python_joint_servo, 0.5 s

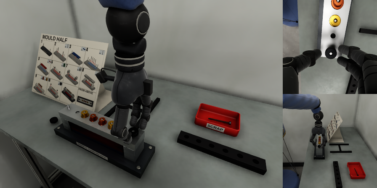R joints 126 48 -118 131 -75 17 166, 578 -252 129, 0 0 -100, 100 5 0, 37, tips 0 -31 177, 15 28 178, -15 29 178. Torso joints 605. Base. Camera 319 -420 435, 74 40 -54, 47 -88 -1
arm.servo_j([2.204, 0.841, -2.064, 2.288, -1.304, 0.305, 2.901])
arm.gripper.move(0.037)
arm.move_thumb(0.000, -0.031, 0.177)
arm.move_index(0.015, 0.028, 0.178)
arm.move_middle(-0.015, 0.029, 0.178)
torso.move(0.605)
base.move(0.000, 0.000, 0.000)

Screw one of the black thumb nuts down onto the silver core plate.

arm.servo_j([2.211, 0.843, -2.076, 2.289, -1.296, 0.298, 2.039])
arm.gripper.move(0.038)
arm.move_thumb(0.000, -0.032, 0.177)
arm.move_index(0.015, 0.029, 0.178)
arm.move_middle(-0.015, 0.030, 0.178)
torso.move(0.606)
